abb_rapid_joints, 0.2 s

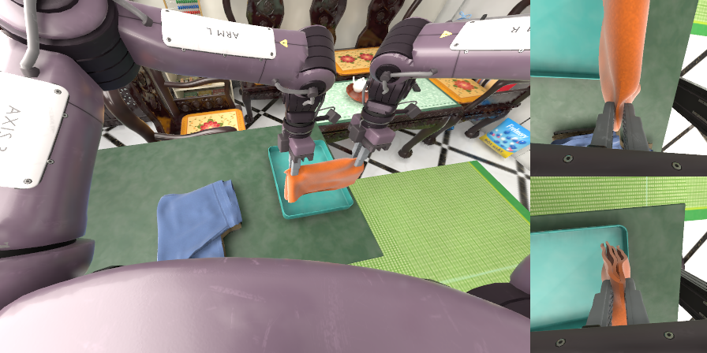R joints 130 37 -136 101 -76 35 38, 454 -257 1001, -20 -4 -98, -95 -22 21, 13. L joints 115 1 -108 87 -72 38 100, 413 -69 1003, -21 -4 -98, -95 -23 21, 10. Torso joints 718. Base. Head 2 58. Camera 126 1 1415, 53 2 -85, 4 -100 0
T_ROB_R: MoveAbsJ [130.2,37.2,-135.5,100.8,-76.1,34.7,38.3], vmax, fine, tool0;
T_ROB_R: g_MoveTo 12.6;
T_ROB_L: MoveAbsJ [114.9,1.0,-108.0,87.1,-71.7,37.5,100.2], vmax, fine, tool0;
T_ROB_L: g_MoveTo 9.7;
Set_torso [718.4];
Set_base [0.0,0.0,0.0];
Set_head [2.1,57.5];

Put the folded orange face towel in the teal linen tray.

T_ROB_R: MoveAbsJ [130.3,37.2,-135.4,100.7,-76.3,34.8,38.2], vmax, fine, tool0;
T_ROB_R: g_MoveTo 8.7;
T_ROB_L: MoveAbsJ [115.1,1.0,-107.9,86.9,-71.8,37.7,100.0], vmax, fine, tool0;
T_ROB_L: g_MoveTo 7.1;
Set_torso [714.4];
Set_base [-0.1,0.2,0.0];
Set_head [2.2,57.5];
